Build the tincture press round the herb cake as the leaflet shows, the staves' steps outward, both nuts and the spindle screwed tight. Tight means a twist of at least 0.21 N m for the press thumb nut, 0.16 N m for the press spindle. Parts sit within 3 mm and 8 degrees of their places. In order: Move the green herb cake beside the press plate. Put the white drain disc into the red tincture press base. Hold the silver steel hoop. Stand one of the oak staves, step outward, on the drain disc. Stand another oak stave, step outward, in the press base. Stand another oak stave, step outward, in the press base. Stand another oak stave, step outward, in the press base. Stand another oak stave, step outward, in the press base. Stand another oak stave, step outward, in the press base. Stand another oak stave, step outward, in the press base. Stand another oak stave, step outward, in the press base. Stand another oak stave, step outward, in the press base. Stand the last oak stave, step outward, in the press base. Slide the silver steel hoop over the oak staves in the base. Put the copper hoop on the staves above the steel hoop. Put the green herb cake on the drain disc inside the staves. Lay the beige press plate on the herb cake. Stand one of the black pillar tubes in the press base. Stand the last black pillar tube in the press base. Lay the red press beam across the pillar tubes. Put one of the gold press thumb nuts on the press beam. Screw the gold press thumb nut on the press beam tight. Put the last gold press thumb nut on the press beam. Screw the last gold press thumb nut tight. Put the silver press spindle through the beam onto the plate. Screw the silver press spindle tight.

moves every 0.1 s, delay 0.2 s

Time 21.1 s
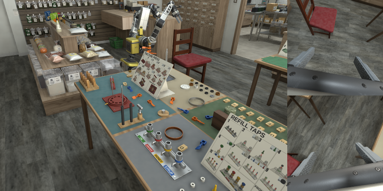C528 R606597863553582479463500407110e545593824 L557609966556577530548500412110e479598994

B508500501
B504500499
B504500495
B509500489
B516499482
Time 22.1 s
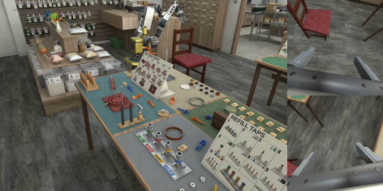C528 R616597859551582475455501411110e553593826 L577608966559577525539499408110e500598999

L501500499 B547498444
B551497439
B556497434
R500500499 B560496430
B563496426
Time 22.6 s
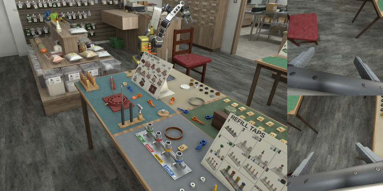C528 R628597843545582465438501422110e559594824 L611608955563577513520499402110e541598999

B565495423
B567495419
B569494417
L500500499 B571494415
B573494415
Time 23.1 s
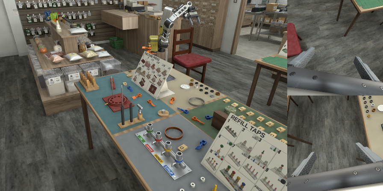C528 R639597817533582453418501442110e567594818 L655609930564577494492499400110e600598998

B573495414
B573495413
R499500500 B572494413
B572494415
B570494417
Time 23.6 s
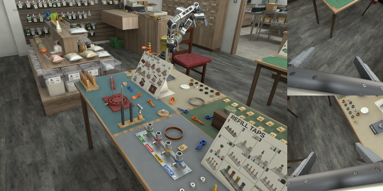C528 R643597786517582445404501471110e574594810 L693609888559577475461499408110e662598970

B569495419
B566495421
B564496424
B561496428
B557497432
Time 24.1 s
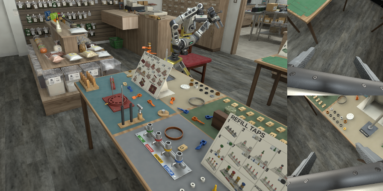C528 R637597757500582443400500501110e578594800 L715609839548577458435500424110e710598926

R500500500 B553497437
B549497441
B545498447
R500500500 B540498453
L500500501 B535499459
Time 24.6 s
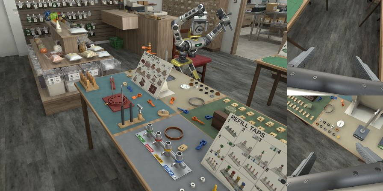C528 R626597736486582444403501524110e579594792 L721609797537577448419500441110e738598882

L500500501 B529499465
B524500471
B518500478
R501500500 B513500485
L501500501 B507500492
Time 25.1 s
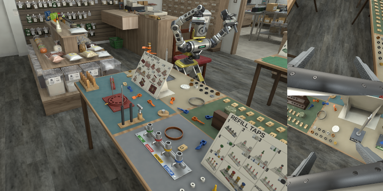C528 R617597726479582447407501537110e579594786 L720609774530577443412500453110e749598853

B504500498
B508500500
B518500500
B529500500
B538500500
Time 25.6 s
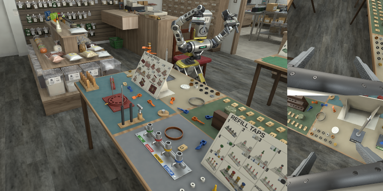C528 R617597723478582447408501539110e580593784 L721608769529577443411500455110e752599846

L500500500 B546500500
B554500500
B560500501
B564500501
B567500500
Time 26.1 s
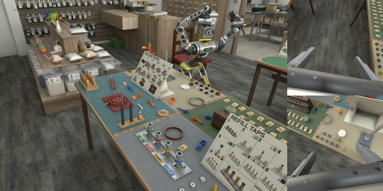C528 R628597702478582447408501539110e589593766 L732608748529577443411499454110e761598827

B570500500
B571500500
B570500500
L500500500 B568500500
B564500501
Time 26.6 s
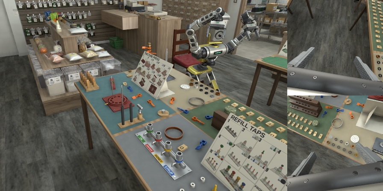C528 R645597669478582447408500539110e606593734 L749609716529577443411500454110e778598795

B559500501
B554500500
B547500500
B538500500
B529500500
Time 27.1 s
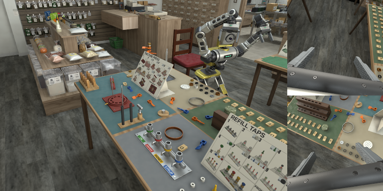C528 R660597640478582447408500539110e621593704 L764609687529577443411500454110e793599766

B520500500
B511500500
hold
hold
hold
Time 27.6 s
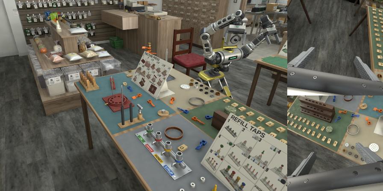C528 R666597630478582447408500539110e628593691 L769609677529577443411500454110e800599753

hold
hold
B505500500
B518500500
B535500500
B546500500
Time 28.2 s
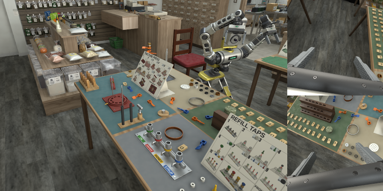C528 R665597630478582447408501539110e628593691 L769608677529577443411500454110e800598753

B549500500
B542500500
B528500500
hold
B501500496
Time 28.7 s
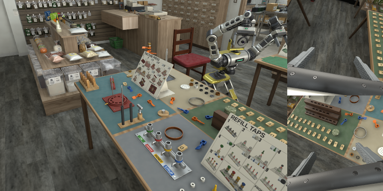C528 R676597610478582447408500539110e638593672 L779609657529577443411500454110e810599734

B500500490
B503500484
B506500478
B508500471
R499500500 B509500465
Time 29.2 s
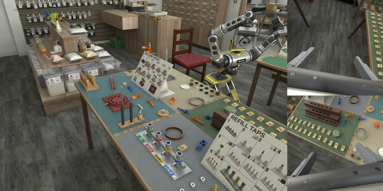C528 R674597609477582448409500541110e638593671 L779609653528577442410500457110e811598728

L499500499 B510499459
B512499454
B514499448
R500500500 B515500443
B516500439
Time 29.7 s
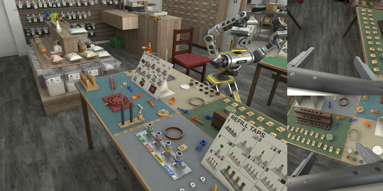C528 R659597611470582451415501553110e632593677 L769608640520577439405500469110e812598710

B516499435
B517498430
B519498426
R499500500 B520499423
R500500500 B520499421
